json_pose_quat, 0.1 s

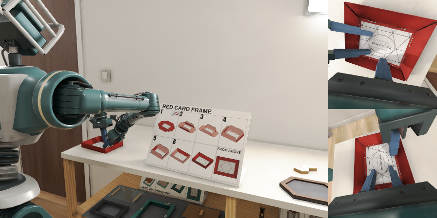R 492 33 817, -1 66 -75, 100 2 0, 35. L 532 86 823, 0 -20 -98, 1 98 -20, 0. Base. Camera -461 -854 1287, 85 48 -21, 50 -87 1
{"right": {"position": [0.492, 0.033, 0.817], "rotation": [0.251, -0.655, -0.667, -0.249], "gripper": 0.035}, "left": {"position": [0.532, 0.086, 0.823], "rotation": [0.001, -0.006, -0.995, 0.103], "gripper": 0.000}, "base": [0.000, 0.000, 0.000]}

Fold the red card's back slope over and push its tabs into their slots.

{"right": {"position": [0.490, 0.032, 0.802], "rotation": [0.245, -0.657, -0.671, -0.241]}, "left": {"position": [0.526, 0.087, 0.827], "rotation": [0.000, -0.006, -0.995, 0.103]}}
